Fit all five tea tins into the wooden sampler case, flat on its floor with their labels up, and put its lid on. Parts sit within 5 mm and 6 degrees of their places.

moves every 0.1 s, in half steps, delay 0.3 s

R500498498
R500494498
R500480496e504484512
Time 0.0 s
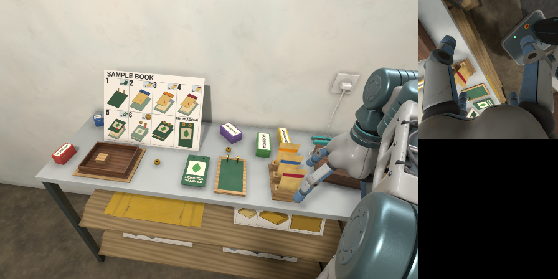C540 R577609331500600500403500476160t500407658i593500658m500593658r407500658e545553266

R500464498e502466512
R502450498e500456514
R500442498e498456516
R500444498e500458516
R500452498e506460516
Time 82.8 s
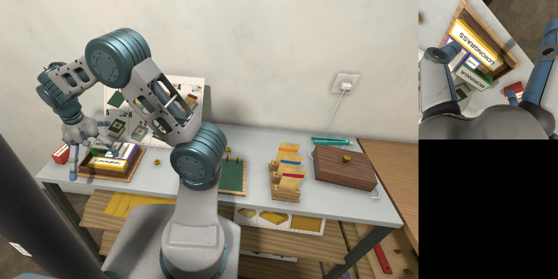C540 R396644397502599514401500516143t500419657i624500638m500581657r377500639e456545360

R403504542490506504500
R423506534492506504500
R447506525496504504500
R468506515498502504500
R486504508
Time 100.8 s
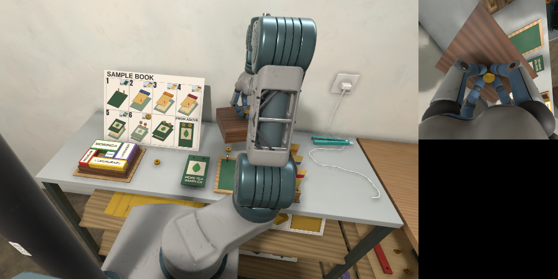C540 R534616421501600501402501480019t500483657i519500658m500521657r481500657e531534350

R377504473498502502500
R375506473498506502500
R373508477500508500500
R370512483500508500500
R370514487500510502500t500517491i470501481m500470481r529501482
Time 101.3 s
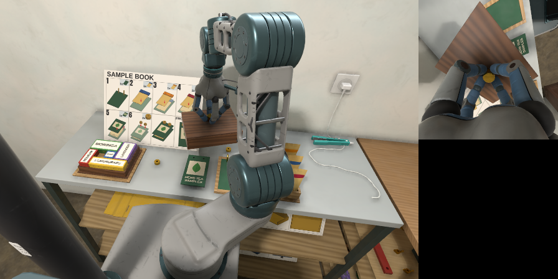C540 R501616412500600501402500480019t500483657i519500658m500521657r481500657e523532346

R372516489498510502500i470501481r529501482
R374516489500512502500i470501481r529501482
R376520491500512502500i470501481r529501482
R376522493500512502500i470501481r529501482
R376524497500514500500i470502481r529502482
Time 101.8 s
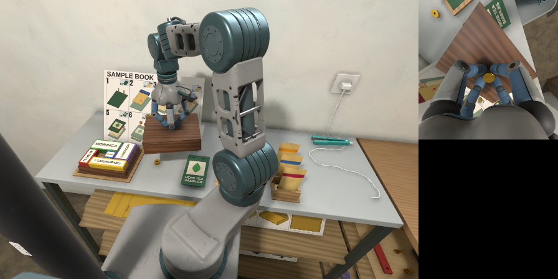C540 R467619407500600500401500488019t500483657i519500658m500521657r481500657e509533352

R378526499500514500500i470502481r529502482e415532536
R380526497500514502500i470502481r529502482
R386526497502514502500i470502481r529502482
R400528499502514502500i470502481r529502482
R420528500500510502500i470502481r529502482
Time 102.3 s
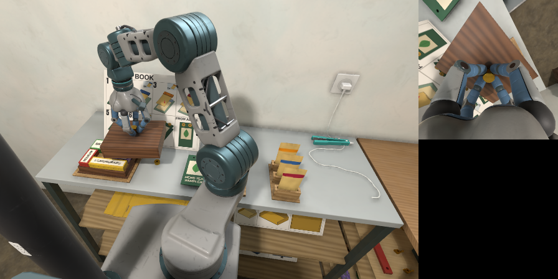C540 R433626405501600500400501501019t500483657i519500657m500521657r481500657e487538362

R450524501500506502500i470502481r529502482
R472518501502504502500i470502481r529502482
R488510500i470502481r529502482
Ri470502481r529502482
Ri470502481r529502482
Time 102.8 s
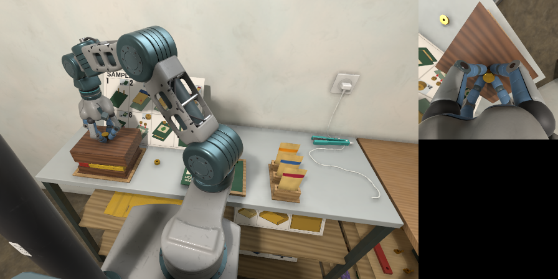C540 R409633404501600499401501511019t500483657i519500657m500521657r481500657e467546368

Ri470502481m500469481r529502482
Ri470502481r529502481
R502508498i470502481r529502481
R502518496502502502500i470502481r529502482
R502524496i470502481r529502482
